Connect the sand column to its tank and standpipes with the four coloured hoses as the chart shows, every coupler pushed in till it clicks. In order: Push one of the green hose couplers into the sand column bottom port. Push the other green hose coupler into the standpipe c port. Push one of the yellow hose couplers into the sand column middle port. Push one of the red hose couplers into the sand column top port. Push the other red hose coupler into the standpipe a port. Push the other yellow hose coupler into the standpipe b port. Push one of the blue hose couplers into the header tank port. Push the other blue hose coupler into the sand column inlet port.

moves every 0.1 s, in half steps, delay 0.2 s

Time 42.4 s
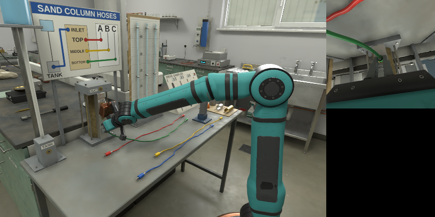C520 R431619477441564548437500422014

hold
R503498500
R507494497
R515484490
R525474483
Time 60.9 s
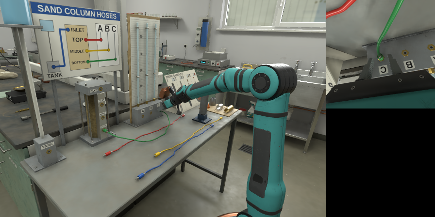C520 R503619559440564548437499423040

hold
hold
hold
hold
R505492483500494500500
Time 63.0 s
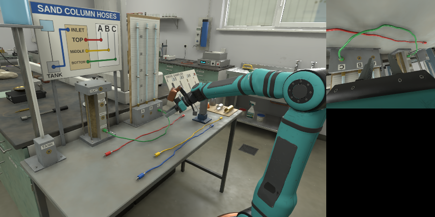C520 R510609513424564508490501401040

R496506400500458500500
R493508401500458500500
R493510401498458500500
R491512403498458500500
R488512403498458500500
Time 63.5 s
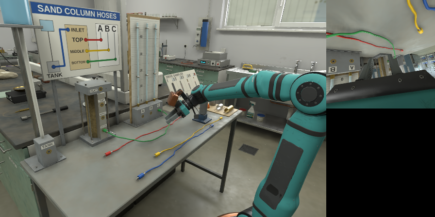C520 R509611494424564488516501401040

R489516406500458500500
R487516407500458500500
R485520408500458500500
R482522408498458499500
R479526410498458499500
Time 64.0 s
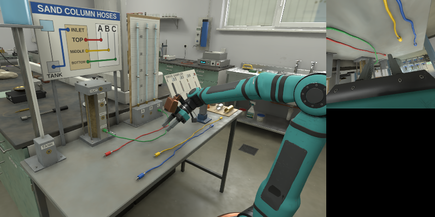C520 R507614475431564467544501410040

R477528412498458499500
R478530418500460500500
R476528425500464500500
R479524438500470500500
R484520453500476500500
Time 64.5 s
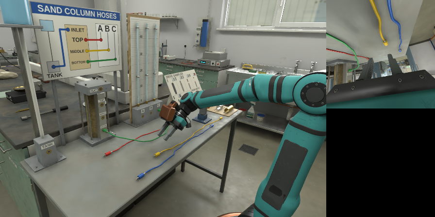C520 R503618460441565451564500423040

R490512470
hold
R499500493
hold
hold
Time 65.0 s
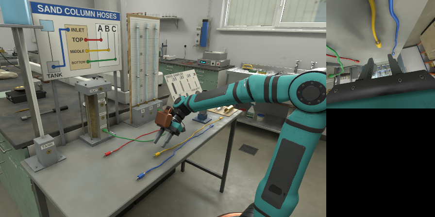C520 R500622452449565443575500433040

R500508497
R499516496500502500500
R499526496
R499528496500504500500
R499534496
R497536494500504500500
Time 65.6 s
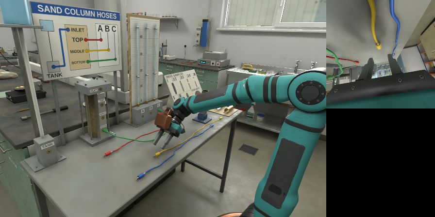C520 R499624451449565443574500433040

R499536496
R499532496
R500528497
R500524497
R501518499
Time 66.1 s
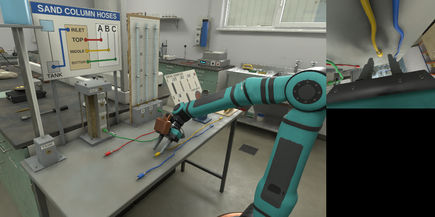C520 R499631450448564444573500432040

R501512499
hold
hold
hold
R501502499500500500460
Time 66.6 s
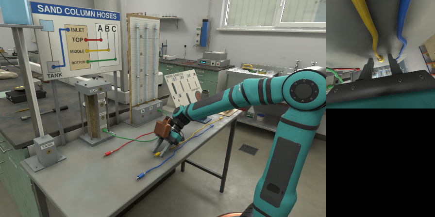C520 R499635450448564444573500432040

hold
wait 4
R500498497
R500496497
R501490499
R501484499
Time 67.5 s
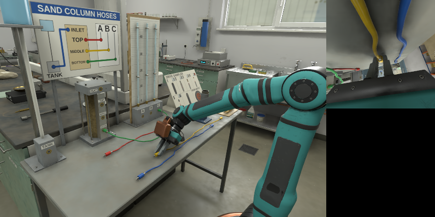C520 R499635450448564444573500432014

R501476499
R500472497
R496470496500504500500
R489466491500508500500
R479456487500514500500
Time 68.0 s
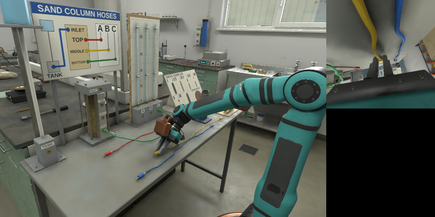C520 R499632450448564444573500432014

R472446482500520500500
R463438480500526503500
R460434478500530503500
R458440481500532503500
R459446487500534500500
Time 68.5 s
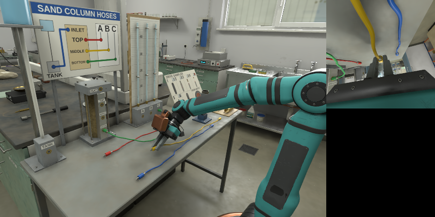C520 R495624448443565449567500426014

R460454493500534500500
R462460495499534502500
R463464498501534503500
R463468500501534503500
R463468501502534501500
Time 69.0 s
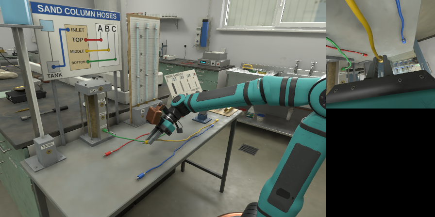C520 R487615446434565462550500413014

R464470501500534500500
R464472505500534500500
R462474505499534502500
R462474507499532502500
R463476509501532502500
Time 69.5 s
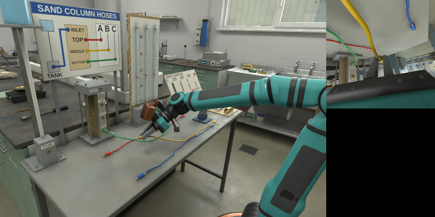C520 R480609446427565477530500404014

R463476512502532500500
R463478514500534500500
R462480515500534500500
R460484517500534500500
R459486518500534500500
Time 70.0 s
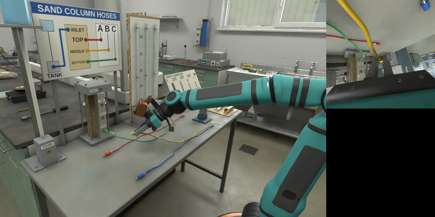C520 R472605449424564495507500400014

R460488520500534502500
R459488524500534502500
R460488526502534502500
R457488528502532502500
R455492530500532500500
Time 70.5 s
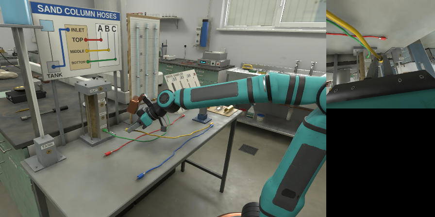C520 R465603452424565510487499401014

R452492533500532500500
R448492537501534502500
R445492540501534502500
R443492542501534502500
R442492543501534502500
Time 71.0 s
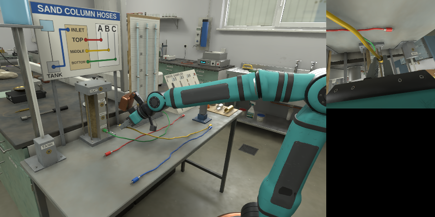C520 R456602458428565525466500406014

R441494544501534502500
R444496544500532500500
R448496541500530500500
R457496536500524500500
R466496528501520502500
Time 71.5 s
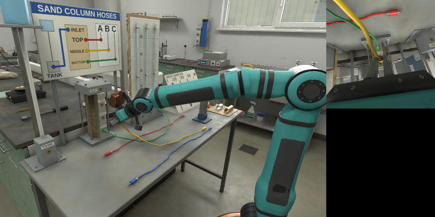C520 R444602467436564541445499416014

hold
hold
hold
R501496502
hold
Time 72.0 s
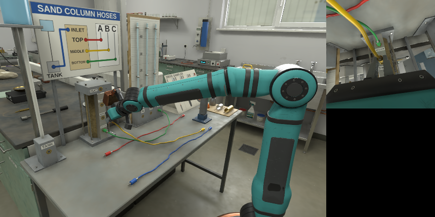C520 R438602471440564548437500422014

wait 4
R504496502
hold
hold
hold
R502498499
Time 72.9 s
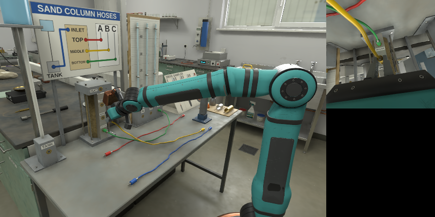C520 R438601472440564548437499422014

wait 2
R498498501
R494498505
R489498509
R486498511
R486498511
R488498510
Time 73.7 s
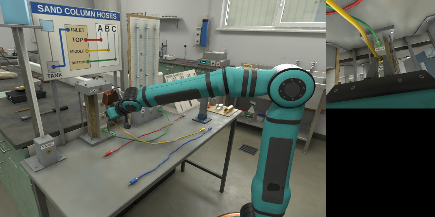C520 R437602472440564548437499422014

R491498508
R494498508
R497496505
hold
hold
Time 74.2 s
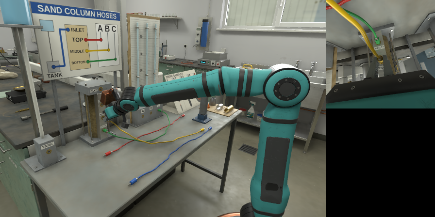C520 R435602474440564548437499422014

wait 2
R501496502
R498496504
R497498505
R495498507
R495496507
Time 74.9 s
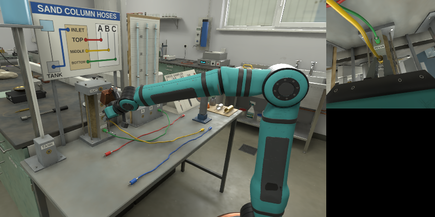C520 R434601475440564548437499422014

R494496508
R494496508500500500500
R492496509
R492496509
R492496509
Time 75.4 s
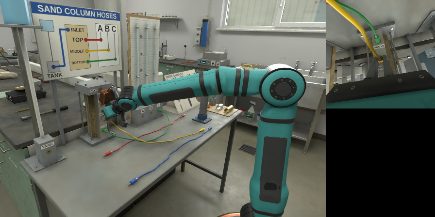C520 R433602476441565548437500422014

R492496509
R490496510
R490496510503500503500
R488498510
R488498510
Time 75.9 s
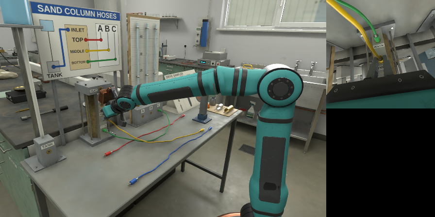C520 R432602477441565548437500422014

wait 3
R494498508
R497498505
R500496503
R503496500
R506496498501500502500
R507496496
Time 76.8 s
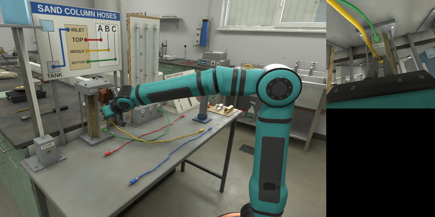C520 R431602477441565548437500423014

hold
hold
R504496499500500500526
R503496500
hold
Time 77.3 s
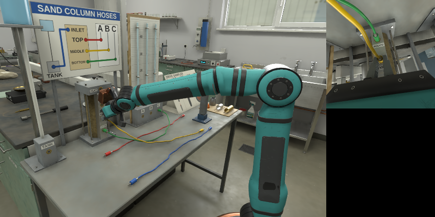C520 R431602477440564548437500422018

hold
R503496500
R507490497
R515482490
R525472483
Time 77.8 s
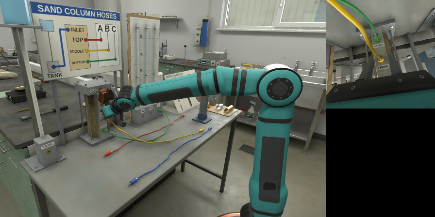C520 R432601477441564548437500422040

R534464475
R540458470
R534466475
hold
hold
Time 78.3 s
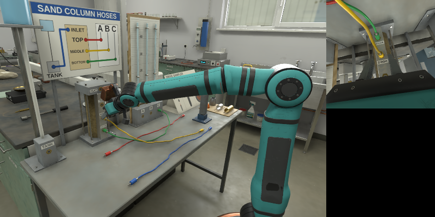C520 R437595473440564548437500423040

hold
hold
R502492490499494498500
R501488479499490498500
R501484466497482497500
R501480453496474495500
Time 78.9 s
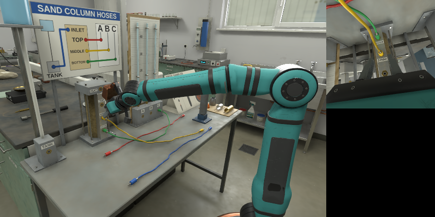C520 R438595472440564548438500422040

R501480444495468494500
R502478437494462492500
R501480435494460490500
R501480437494458490500
R499484445494458488500
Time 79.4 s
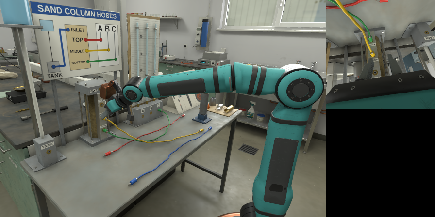C520 R438591461435569533455500411040

R499486452494458487500
R498490462494460485500
R498494467495460485500
R497498472495460483500
R497502476496460482500
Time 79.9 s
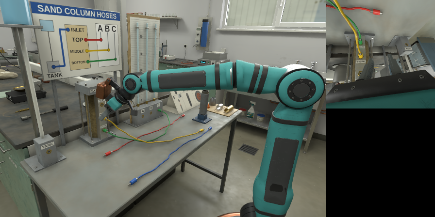C520 R437589453435575516477500403040

R499504478499462480500
R498506480500462478500
R499506480501462478500
R500508482500462478500
R499510484501464476500
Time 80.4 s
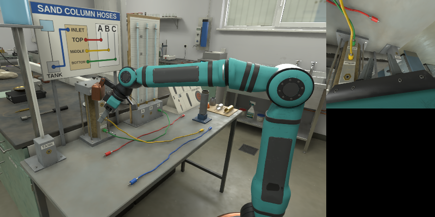C520 R436590448445583498504501400040

R500510484502464476500
R500512486506466475500
R501514486507466475500
R501514488508466475500
R501516488510466474500
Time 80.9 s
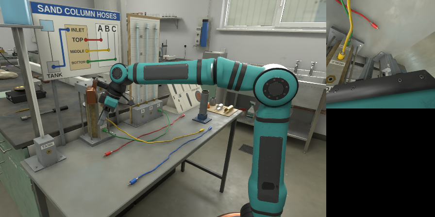C520 R436593446458590489525500403040

R501516492511468474500
R501518492511468472500
R502520494512470472500
R503522495515470474500
R504524497517472473500
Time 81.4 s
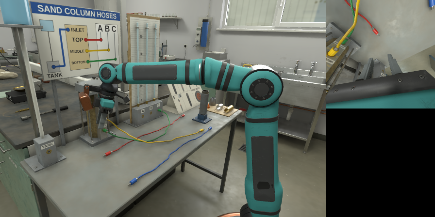C520 R436596444476596488545500411040

R504526498518472473500
R504534500520474472500
R505542503521474473500
R508550509523476472500
R513558510524476473500
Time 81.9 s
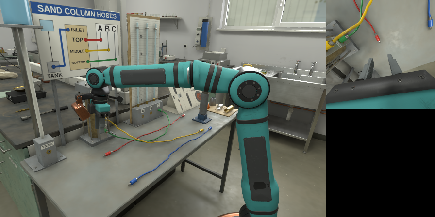C520 R436602443495600497561501421040

R512564513526478472500
R515568513527480473500
R514570514525482474500
R514566514524484476500
R514554515520488481500
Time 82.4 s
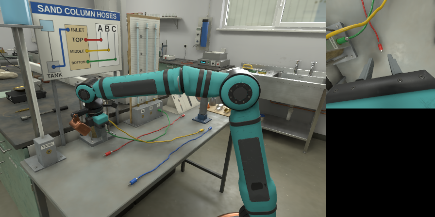C520 R437614445512598513572501431040

R512542511516490485500
R508526506511494491500
hold
hold
hold
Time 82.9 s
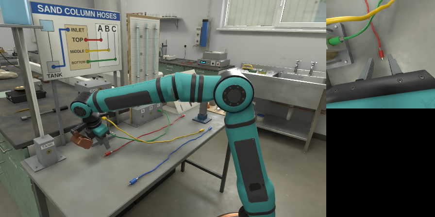C520 R439623447521594526577500436040

hold
R507504502
R508512504
R511524507
R510534510
R510540510
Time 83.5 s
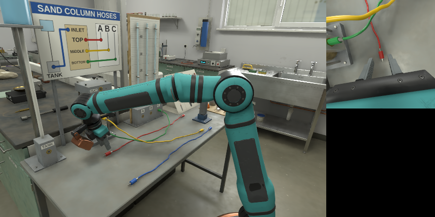C520 R440625448522594526577500436040

R510540510
R508536506
R505530503
R504524502
R503518500
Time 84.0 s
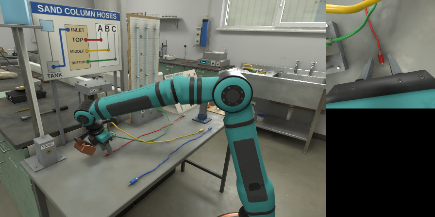C520 R441633449522594526577500436040

R503512500
R503508500
hold
hold
hold
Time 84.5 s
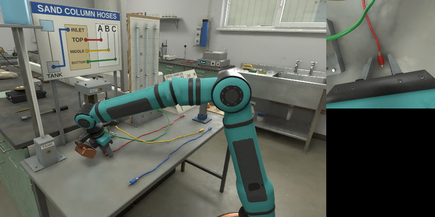C520 R441635449522594526577500436040

R503500500500500500460
hold
hold
hold
hold
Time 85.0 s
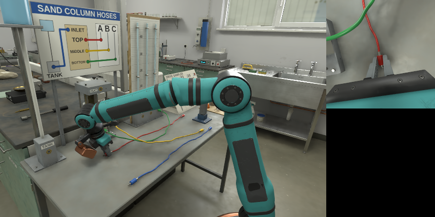C520 R441636449522594526577500436014

hold
R503496500
R503492500
R502488499
R499484496
R494484489
R488484482
R479482471
R471480459
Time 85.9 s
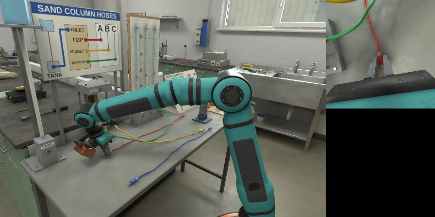C520 R441634449522594526577500436014

R462478448
R458480439
R452484436
R451488434
R451494431
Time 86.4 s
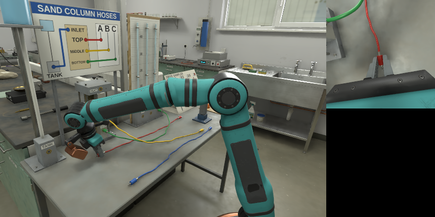C520 R434631440522594526577500436014

R450496430
R450496430500498500500
R451494431
R450496433
R451496434
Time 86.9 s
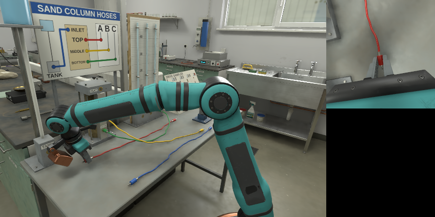C520 R425630427522594527577500437014

R450498432498498501500
R450498432
R450498432
R451502432
R455508436
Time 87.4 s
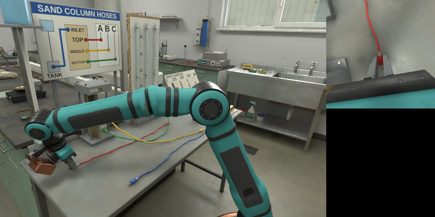C520 R415630415521594526578500438014

R460516443
R467518452
R476516463501500502500
R486516476
R494514487
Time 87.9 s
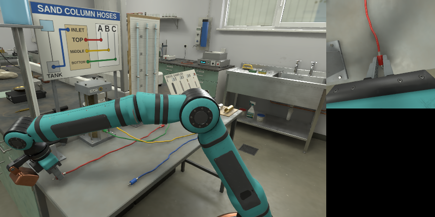C520 R406633403521594527578500438014

hold
hold
hold
hold
R503498500500500500526
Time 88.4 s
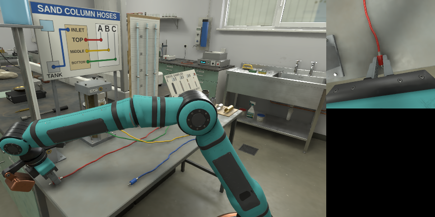C520 R405635401521594527578501438014

hold
R501500502
hold
hold
hold
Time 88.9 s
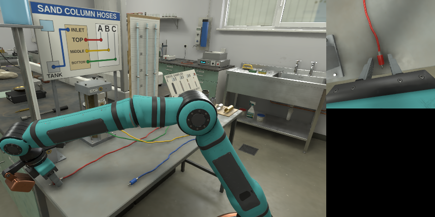C520 R405635401521594527578500438040

R503496500
R502492499495500504500
R502488499491500507500
R502484499483500514500
R502482499475500520500
R502484499469500525500
R502486499464500529500
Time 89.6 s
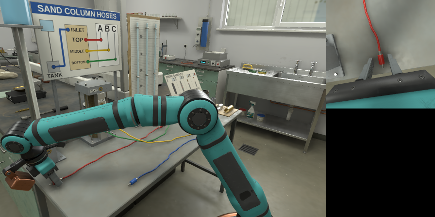C520 R405635401519595524578500438040

R500488500462500530500
R502488499461500531500
R502488499461500531500
R502486499459500532500
R502486499459500532500
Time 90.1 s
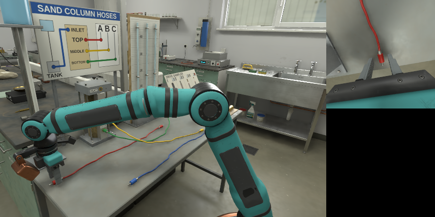C520 R404633401502600502578500438040

R500486500460500534500
R500486500462500533500
R502488499462500533500
R502488499461500531500
R503488500461500531500
